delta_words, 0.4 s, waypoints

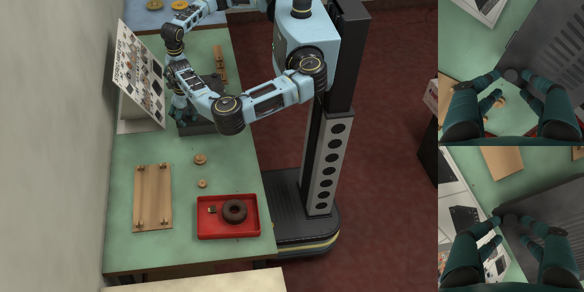R -209 1111 1422, 0 100 0, 97 0 -26, 31, tips 18 -24 131, 19 23 131, -19 23 131, -19 -23 131. L -168 1112 1191, 0 100 0, 76 0 65, 31, tips 19 24 131, 19 -24 131, -19 -23 131, -19 23 131. Base. Camera 2030, -3 73 68, 100 4 0

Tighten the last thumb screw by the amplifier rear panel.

R right 18 up 1 away 4 ccw 58 close 1t500500500i500500500m500499500r500500500 L right 7 down 1 away 16 ccw 59 open 1t500501500m500500500r500500500 B500500500
